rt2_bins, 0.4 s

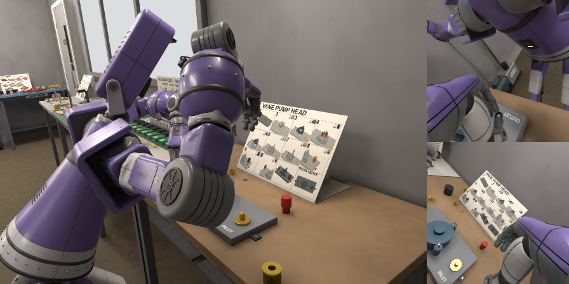R 332 -299 322, 0 0 -100, 91 42 0, 52, tips 15 13 124, 23 80 125, 6 81 125, -10 40 66. L 298 81 117, -1 -2 -100, 50 87 -2, 3, tips 18 -33 107, 19 -58 108, 7 -44 68, -10 -41 60. Base. Camera -54 -909 517, 43 85 -30, 88 -47 -7

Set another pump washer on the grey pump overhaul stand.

0 128 128 128 128 128 128 115 128 128 128 128 128 128 128 128 128 128 128 128 134 63 130 128 128 128 255 128 128 128 128 129 128 128 127 126 128 127 126 128 128 128
